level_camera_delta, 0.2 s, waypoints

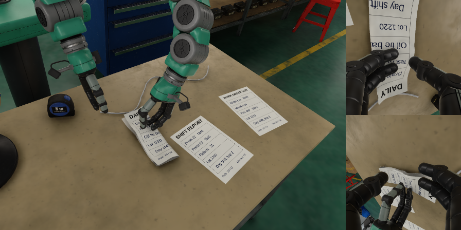R -119 494 510, 43 82 -38, -35 54 77, 42, tips 0 -30 146, 12 29 146, -12 28 146. L 10 555 517, -34 90 -27, -71 -43 -55, 14, tips 0 16 146, 12 -15 146, -12 -15 147. Camera 602, 10 70 71, 99 -14 0

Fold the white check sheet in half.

R500500500500500500499t500501500i500500500m500500500 L500501508500500500501t500500500i500499501m500500500
